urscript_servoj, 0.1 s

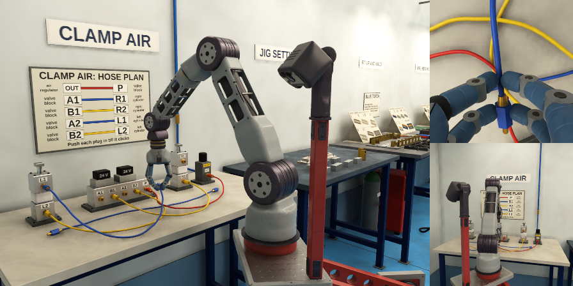R joints 44 23 110 0 47 -52, 652 -347 102, -1 1 -100, 99 15 0, 2, tips 19 -10 148, 18 8 147, -18 15 146, -18 -11 146. Torso joints 386. Base. Camera 524 998 474, -7 -99 -15, -100 7 -1
servoj([0.7655, 0.3976, 1.9267, 0.0000, 0.8250, -0.9127])
rq_move(252)
set_thumb([0.019, -0.010, 0.148])
set_index([0.018, 0.008, 0.147])
set_middle([-0.018, 0.015, 0.146])
set_ring([-0.018, -0.011, 0.146])
set_torso([0.386])
set_base([0.000, 0.000, 0.0000])

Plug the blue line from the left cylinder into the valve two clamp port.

servoj([0.7123, 0.4986, 1.7729, 0.0134, 0.8776, -1.1561])
rq_move(255)
set_thumb([0.018, 0.027, 0.123])
set_index([0.018, -0.041, 0.108])
set_middle([-0.018, -0.030, 0.114])
set_ring([-0.018, 0.033, 0.112])
set_base([0.000, 0.000, 0.0001])
